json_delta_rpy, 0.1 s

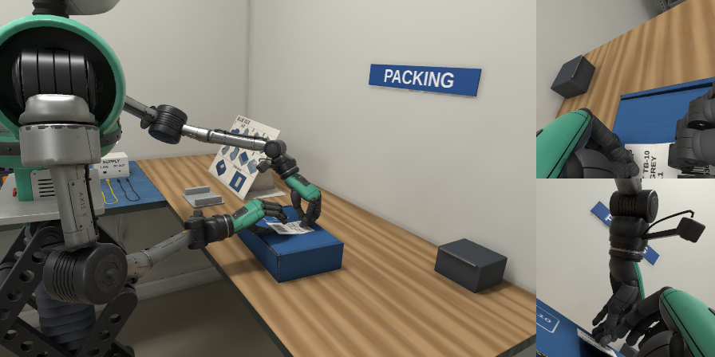R 484 -46 103, 85 0 -53, 53 -1 85, 23, tips 15 27 124, 21 65 126, 4 65 126, -13 65 122, -27 68 109. L 569 -49 91, 1 0 -100, -57 82 0, 0, tips 13 -57 118, 19 -45 123, 3 -50 124, -12 -51 122, -28 -53 110. Base. Camera 50 -884 524, 42 86 -30, 90 -43 4

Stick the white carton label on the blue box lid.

{"right": {"position": {"x": -16.5, "y": -4.9, "z": 4.5}, "grip": 0.33, "thumb": {"thumb_x": 0.0, "thumb_y": -2.7, "thumb_z": -0.4}, "index": {"index_x": 0.0, "index_y": 3.2, "index_z": 0.0}, "middle": {"middle_x": 0.0, "middle_y": 3.2, "middle_z": 0.0}, "ring": {"ring_x": 0.1, "ring_y": 4.1, "ring_z": 0.0}, "little": {"little_x": -0.1, "little_y": 4.1, "little_z": -0.1}}, "left": {"position": {"x": -0.9, "y": 0.0, "z": 1.8}}}
